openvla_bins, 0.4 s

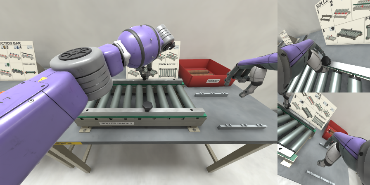R 357 -18 344, 0 78 63, 0 -63 78, 36, tips 15 12 124, 15 82 126, 7 44 74, -10 41 66. L 30 -103 536, 0 78 63, 65 48 -59, 27, tips 11 -17 125, 19 -74 126, 6 -44 70, -10 -42 61. Base. Head 0 39. Camera 1204, 0 -78 -63

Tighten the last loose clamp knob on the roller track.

128 128 128 128 128 128 96 128 128 128 128 128 128 128 128 128 128 128 128 128 128 128 128 128 128 16 126 114 126 129 142 126 128 128 128 128 128 128 128 128 128 128 128
